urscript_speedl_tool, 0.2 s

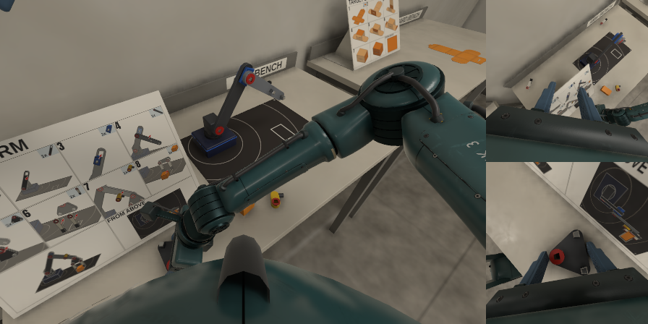R -150 499 178, -48 88 -3, -5 1 100, 74. L -289 56 303, 5 82 57, 95 13 -28, 43. Base. Head 0 48. Camera 518, 0 74 67, 100 0 0

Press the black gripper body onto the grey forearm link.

speedl(in_tool([0.000, 0.000, 0.000, 0.00, 0.00, 0.00]), a=5) # right
rq_move(167) # right
speedl(in_tool([0.000, 0.000, 0.000, 0.00, 0.00, 0.00]), a=5) # left
rq_move(156) # left
set_base([0.000, 0.000, 0.00])
set_head([0.00, 0.00])
